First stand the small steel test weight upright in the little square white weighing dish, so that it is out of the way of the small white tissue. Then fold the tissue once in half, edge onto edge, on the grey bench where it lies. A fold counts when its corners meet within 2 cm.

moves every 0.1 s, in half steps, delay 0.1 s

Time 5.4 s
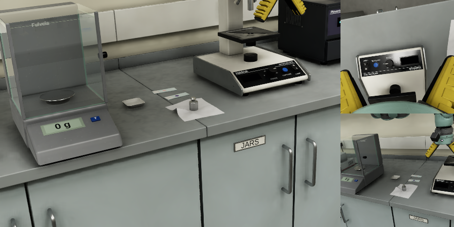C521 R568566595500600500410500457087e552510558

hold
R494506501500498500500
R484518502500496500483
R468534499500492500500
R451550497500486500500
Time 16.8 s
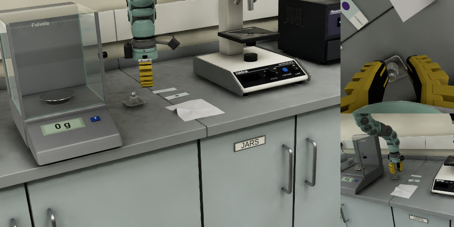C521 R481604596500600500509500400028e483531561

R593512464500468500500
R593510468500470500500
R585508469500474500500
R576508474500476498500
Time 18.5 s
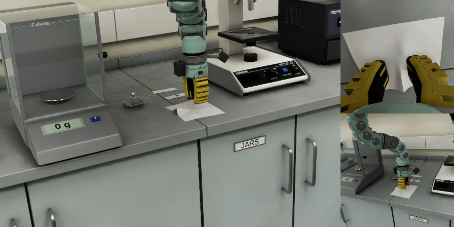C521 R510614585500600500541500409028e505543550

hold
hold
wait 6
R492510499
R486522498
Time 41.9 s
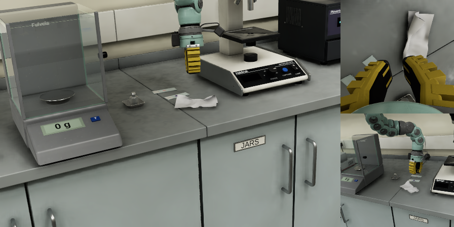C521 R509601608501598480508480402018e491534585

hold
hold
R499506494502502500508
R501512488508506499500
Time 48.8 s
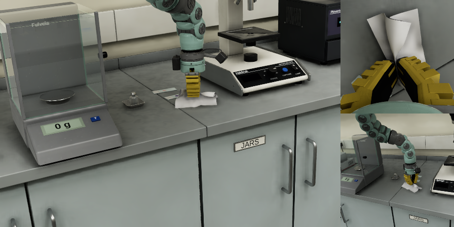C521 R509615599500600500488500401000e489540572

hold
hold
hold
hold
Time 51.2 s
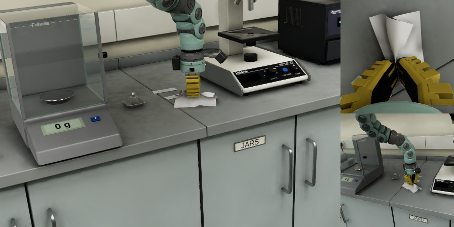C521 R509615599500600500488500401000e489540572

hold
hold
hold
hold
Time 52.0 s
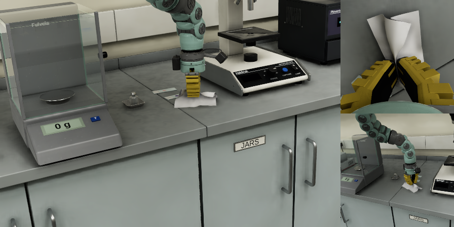C521 R509615599500600500488500401000e489539572

R498466500
R498462498
R498458500500500500500e484476500
R500458500e484474502
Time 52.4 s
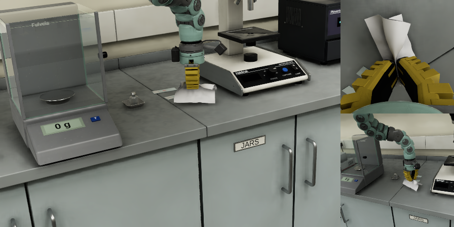C521 R509607600500600500487500401000e486535571

R500466500
R500474500
R500484498
hold
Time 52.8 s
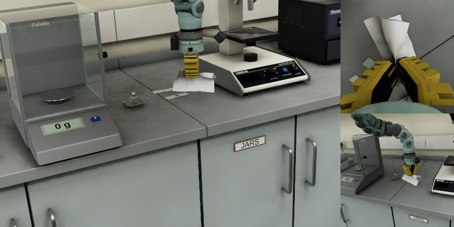C521 R509600600500600500488500401000e484532571

hold
hold
hold
hold
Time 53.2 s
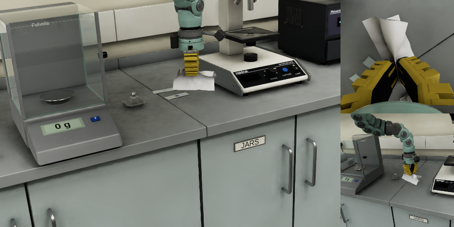C521 R509600599500600500488500401000e484532571

hold
hold
hold
hold
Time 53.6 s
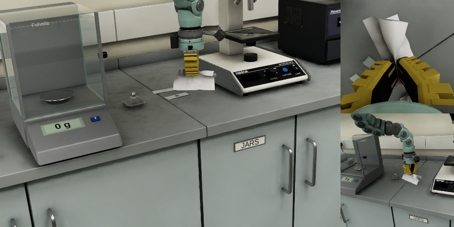C521 R509600599500600500488500401000e484532571

hold
hold
hold
hold
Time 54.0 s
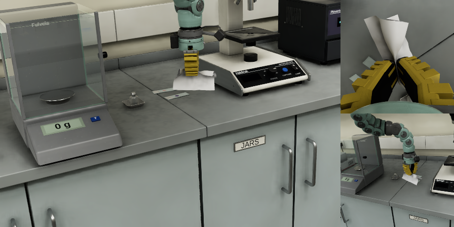C521 R509600599500600500488500401000e484532571

hold
hold
hold
hold
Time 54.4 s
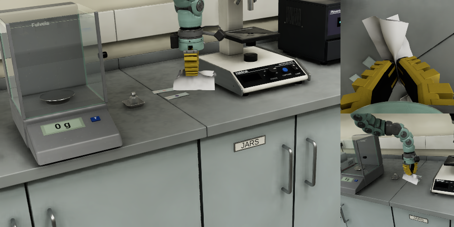C521 R509600599500600500488500401000e484532571

hold
hold
hold
hold
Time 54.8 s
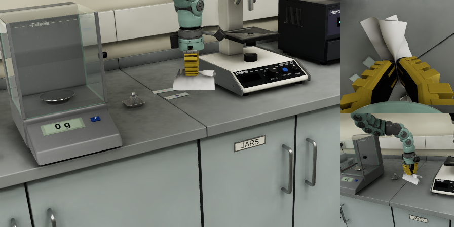C521 R509600599500600500488500401000e484532571

hold
hold
hold
hold
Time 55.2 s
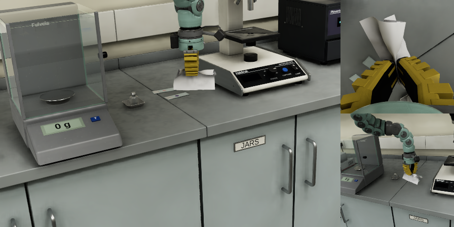C521 R509600599500600500488500401000e484532571

hold
hold
hold
hold
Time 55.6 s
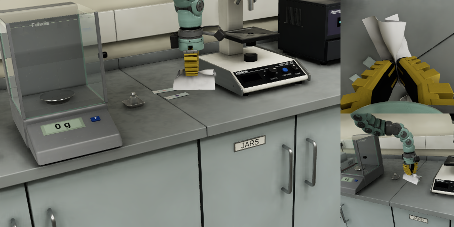C521 R509600599500600500488500401000e484532571

hold
hold
hold
hold
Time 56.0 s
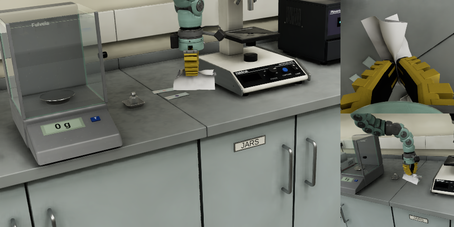C521 R509600599500600500488500401000e484532571

hold
hold
hold
hold
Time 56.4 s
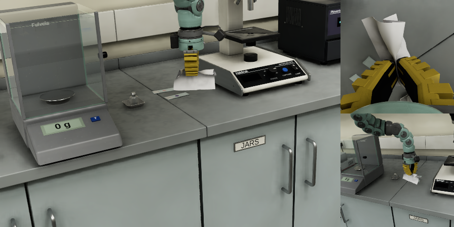C521 R509600599500600500488500401000e484532571

hold
hold
hold
hold
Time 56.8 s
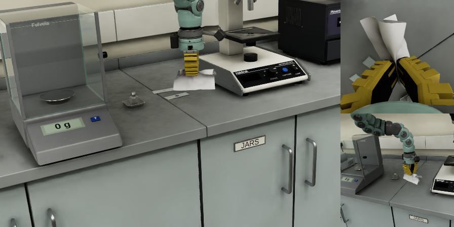C521 R509600599500600500488500401000e484532571

hold
hold
hold
hold
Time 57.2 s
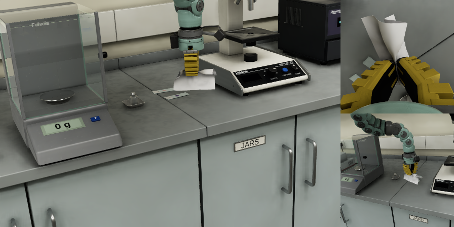C521 R509600599500600500488500401000e484532571

hold
hold
hold
hold
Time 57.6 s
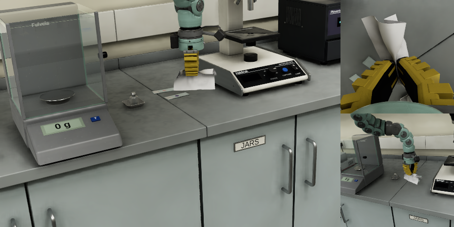C521 R509600599500600500488500401000e484532571

hold
hold
hold
hold
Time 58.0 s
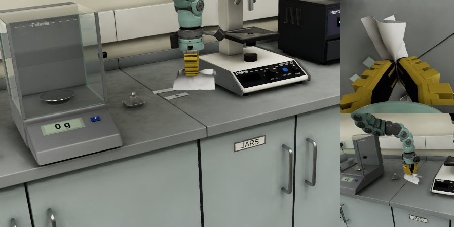C521 R509600599500600500488500401000e484532571

hold
hold
hold
hold
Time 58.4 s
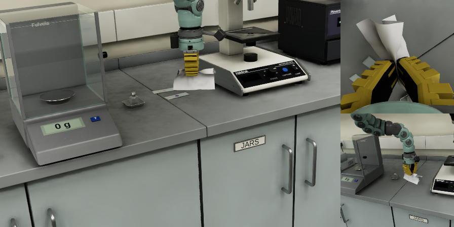C521 R509600599500600500488500401000e484532571

hold
hold
hold
hold
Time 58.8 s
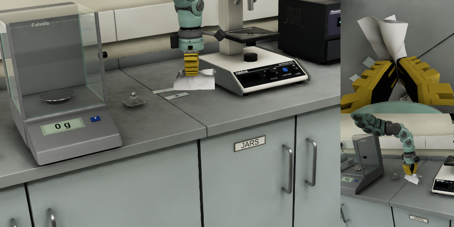C521 R509600599500600500488500401000e484532571

hold
hold
hold
hold
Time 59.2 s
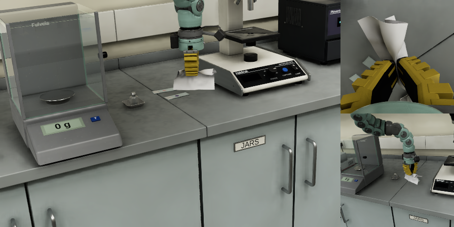C521 R509600599500600500488500401000e484532571

hold
hold
hold
hold
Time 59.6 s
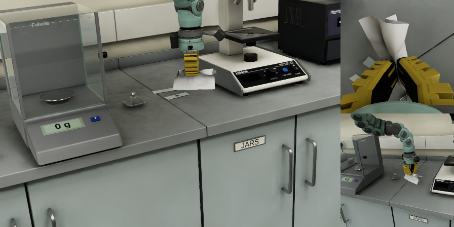C521 R509600599500600500488500401000e484532571

hold
hold
hold
hold
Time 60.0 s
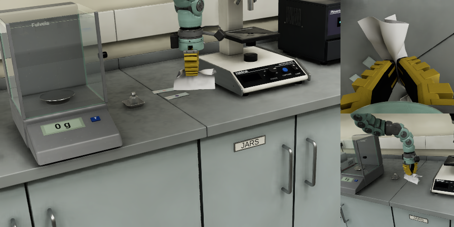C521 R509600599500600500488500401000e484532571

hold
hold
hold
hold
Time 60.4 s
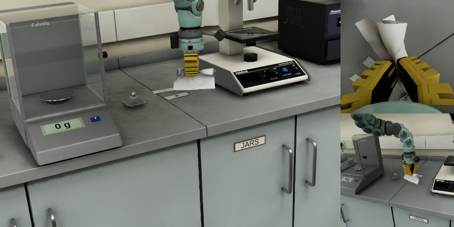C521 R509600599500600500488500401000e484532571

hold
hold
hold
hold
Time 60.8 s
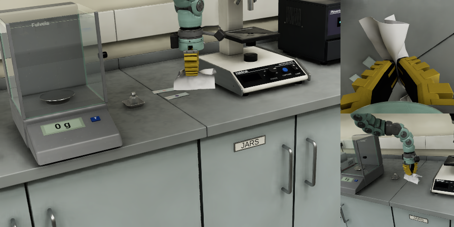C521 R509600599500600500488500401000e484532571

hold
hold
hold
hold
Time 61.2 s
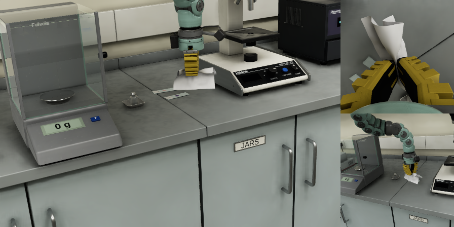C521 R509600599500600500488500401000e484532571

hold
hold
hold
hold
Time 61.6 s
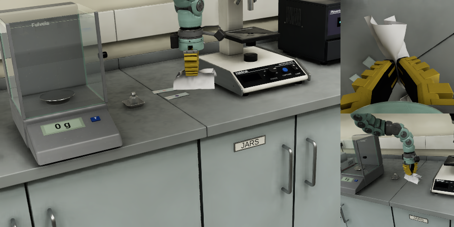C521 R509600599500600500488500401000e484532571

hold
hold
hold
hold
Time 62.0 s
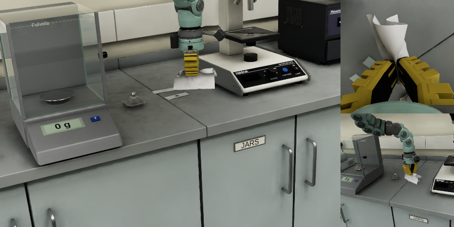C521 R509600599500600500488500401000e484532571

hold
hold
hold
hold
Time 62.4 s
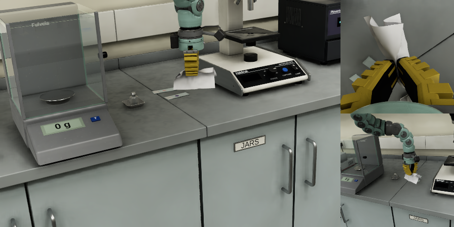C521 R509600599500600500488500401000e484532571

hold
hold
hold
hold
